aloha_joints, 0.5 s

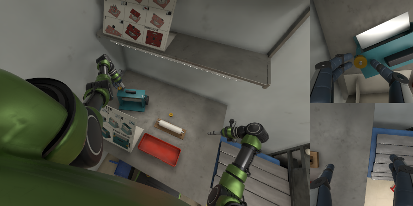R joints 12 6 97 41 -106 75, 518 -239 1003, 17 0 -98, 17 -98 3, 126, tips 0 -75 146, 12 74 147, -12 74 147. L joints 40 48 33 27 -112 43, 557 562 1021, 0 -1 -100, -17 -98 1, 42, tips 0 30 145, 12 -29 147, -12 -28 147. Torso joints 816. Base. Head 26 57. Camera 98 32 1808, 48 23 -84, 44 -90 0
[0.702, 0.836, 0.584, 0.465, -1.955, 0.750, 0.33, 0.000, 0.030, 0.145, 0.012, -0.029, 0.147, -0.012, -0.028, 0.147, 0.214, 0.099, 1.692, 0.707, -1.850, 1.300, 1.00, 0.000, -0.075, 0.146, 0.012, 0.074, 0.147, -0.012, 0.074, 0.147, 0.816, 0.000, 0.000, 0.000, 0.451, 0.999]

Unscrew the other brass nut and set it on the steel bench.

[0.702, 0.836, 0.586, 0.465, -1.955, 0.753, 0.23, 0.000, 0.024, 0.145, 0.012, -0.021, 0.147, -0.012, -0.021, 0.147, 0.214, 0.099, 1.691, 0.707, -1.850, 1.300, 1.00, 0.000, -0.075, 0.146, 0.012, 0.074, 0.147, -0.012, 0.074, 0.147, 0.816, 0.000, 0.000, 0.000, 0.448, 0.999]
